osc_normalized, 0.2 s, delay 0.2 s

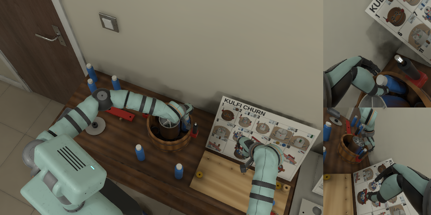R 559 -318 290, 0 0 -100, 59 81 0, 20, tips 13 16 105, 13 62 105, 6 37 62. L 619 -22 157, 0 0 -100, -100 -7 0, 40, tips 13 -13 105, 18 -65 106, 4 -65 106. Base. Camera 64 -359 1352, 38 33 -86, 61 -79 -4

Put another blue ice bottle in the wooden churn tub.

[0.000, 0.000, 0.000, 0.000, 0.000, 0.000, 0.50, 0.000, 0.000, 0.000, 0.000, 0.000, 0.000, 0.000, 0.000, 0.000, -0.007, 0.120, 0.218, 0.002, -0.001, 0.039, -0.01, 0.000, 0.000, 0.000, 0.000, 0.000, 0.000, 0.000, 0.000, 0.000, 0.000, 0.000, 0.000]
